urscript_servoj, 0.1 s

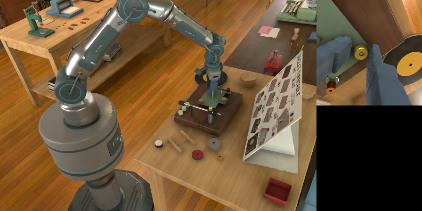R joints -24 41 91 18 48 -8, 563 301 73, -7 22 -97, -33 92 23, 28. Torso joints 133. Base. Camera 663 -803 876, -25 73 -63, 97 24 -10
servoj([-0.4197, 0.7179, 1.5883, 0.3187, 0.8357, -0.1385])
rq_move(175)
set_torso([0.133])
set_base([0.000, 0.000, 0.0000])

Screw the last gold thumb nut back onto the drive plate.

servoj([-0.4245, 0.7752, 1.4808, 0.2625, 1.0053, -0.6053])
rq_move(174)
set_base([0.000, 0.000, 0.0004])
